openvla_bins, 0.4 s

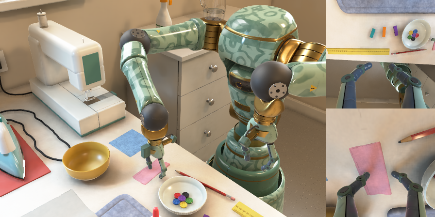R -21 167 842, 0 85 53, 64 41 -65, 34, tips 0 -23 97, 0 22 97. L 178 102 605, 0 85 53, -67 -39 63, 26, tips 0 18 97, 0 -19 97. Camera 597, 0 -85 -53

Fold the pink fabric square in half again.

127 116 121 128 130 129 105 128 127 128 128 129 128 128 128 128 128 128 128 81 128 128 128 128 128 128
